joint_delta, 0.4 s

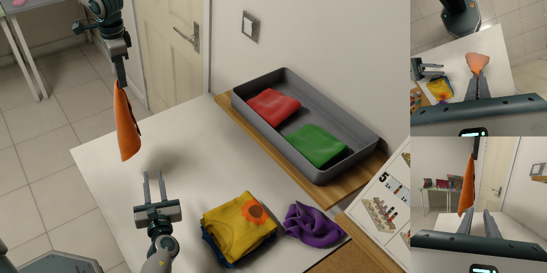R joints 27 61 -56 113 -14 25 -113, 532 -143 224, 35 94 -4, 94 -35 -1, 30. L joints 126 23 -113 101 121 -77 58, 564 78 427, 0 0 -100, 18 98 0, 4. Torso joints 781. Base. Camera 304 -800 1115, 37 58 -73, 84 -54 0

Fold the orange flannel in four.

L500500500500500500501498 B500500500
